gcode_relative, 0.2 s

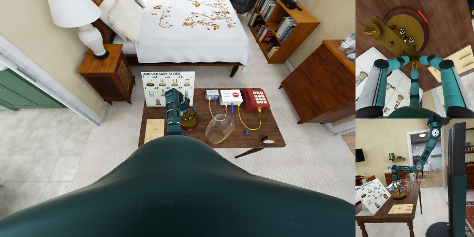R 543 -58 157, -1 0 -100, -36 93 1, 27, tips 0 -22 152, 19 11 151, -19 11 152. Base. Head -3 62. Camera 94 -3 917, 46 -2 -89, -5 -100 0

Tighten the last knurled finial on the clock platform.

G91 G1 X-0.2 Y-0.5 Z0.1 A-0.1 B-0.2 C22.7 S30.0
M100 (index) 1.6 0.9 1.0
